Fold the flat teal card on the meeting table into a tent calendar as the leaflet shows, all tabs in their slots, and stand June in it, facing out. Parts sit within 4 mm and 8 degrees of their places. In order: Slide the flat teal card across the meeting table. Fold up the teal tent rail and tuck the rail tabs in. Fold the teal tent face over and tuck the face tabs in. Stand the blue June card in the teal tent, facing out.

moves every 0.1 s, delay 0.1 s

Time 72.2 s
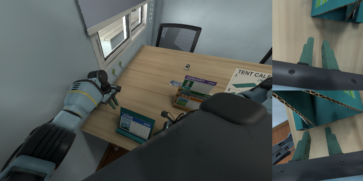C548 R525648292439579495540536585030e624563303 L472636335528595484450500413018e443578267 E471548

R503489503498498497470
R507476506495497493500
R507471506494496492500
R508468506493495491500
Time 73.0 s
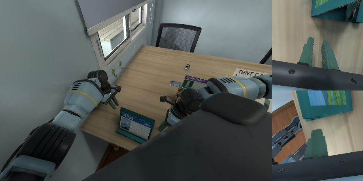C548 R531624297459588475538541583000e627551302 L472636334528595484450500413018e443578267 E471548

R486464507500496487500e472495531
R471472506506499486500
R462480504511500487500
R458486502514501488500
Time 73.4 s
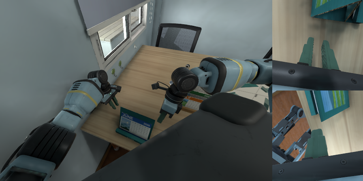C548 R524610300479595477542530586000e609549319 L472636334528595484450500413018e443578267 E471548

R458489502515501489500
R464500501515500489500e426492529
R473518498515500490500e433499519
R480533496515499491500e439509511
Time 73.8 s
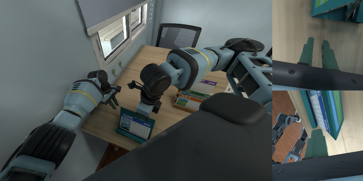C548 R507608301496600499545502589000e577547333 L472636334528594484450500413018e443578267 E471548

R485542494515499491500
R487545494516499491500
R487545494516499491500
R487544494516498492500
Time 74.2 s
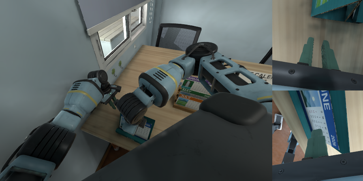C548 R500627299510597523542475587000e551557333 L472636334528594484450500413018e443578267 E471548

R488544494516498492500
R491534495513499493500e458523483
R495516497
hold
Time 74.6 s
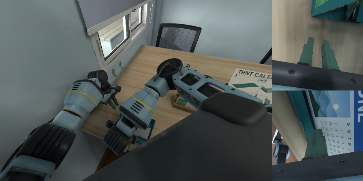C548 R496643297520588543537453580000e534567326 L472636334528594484450500413018e444578267 E471548

hold
hold
hold
R502503504
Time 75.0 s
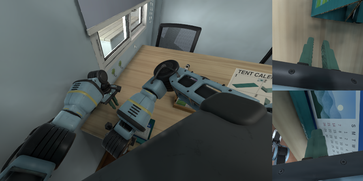C548 R496643297519588543537453580000e534567326 L472636334528595484450500413018e443578267 E471548

R504507508
R504506507
R502502505
R501500503
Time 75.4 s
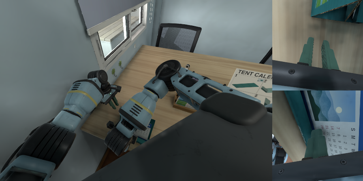C548 R497645299519588543537453580000e536567327 L472636334528595484450500413018e443578267 E471548

R501500502
R501499502
R501499503
R501499503
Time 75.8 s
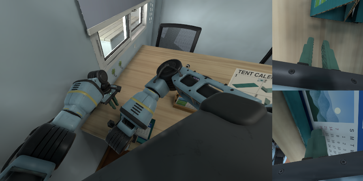C548 R497645300519588543537453580000e537567328 L472636334528595484450500413018e443578267 E471548

R501499502
R501499501
hold
hold
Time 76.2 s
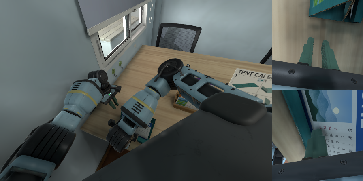C548 R498644301519588543537453580000e538566328 L472636334528595484450500413018e443578267 E471548

R500498501
R500496501
R501496502
R501496503
R501496503
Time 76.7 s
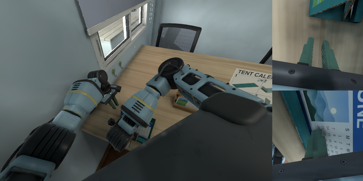C548 R498643302519588543537453580000e539565329 L472636334528595484450500413018e443578267 E471548

R501497503
R502497503
R502497503
hold
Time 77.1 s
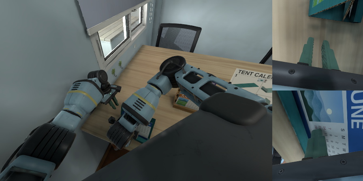C548 R499641303519588543537453580000e540564329 L472636334528595484450500413018e443578267 E471548

hold
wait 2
R500499501
R500497502
R501496502
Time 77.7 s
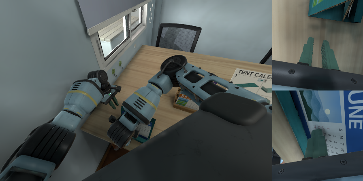C548 R499640304519588543537453580000e540563329 L472636334528595484450500413018e443578267 E471548

R501497502
hold
hold
hold
R499499497
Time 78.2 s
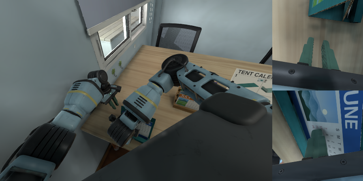C548 R499640304519588543537453580000e541563330 L472636334528595484450500413018e443578267 E471548

R498495494499500500500
R497478493494500503500e507485505
R497459495489500506500e522472510
R499451499486499507500
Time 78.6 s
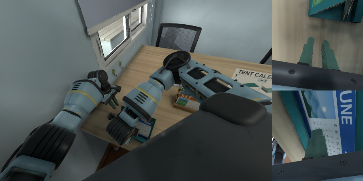C548 R498630302515593535539462584000e545556332 L472636334528594484450500413018e443578267 E471548

R502451503485499508500
R506453509485500509500
R510456514486500508500
R518463520488500507500
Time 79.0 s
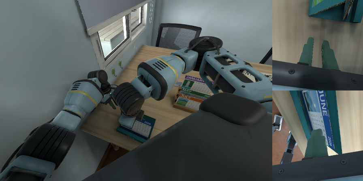C548 R500609305503599513541487590000e566546334 L472636334528595484450500413018e443578267 E471548

R526471525490500507500e564487490
R532479530492499506500
R535484532494499504500
R536487532494500503500
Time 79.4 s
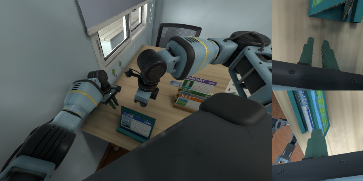C548 R513599317494600500541503591000e593542327 L472636334528595484450500413018e443578267 E471548

R533488530495500503500
R520493519497500502500
R506498506
hold
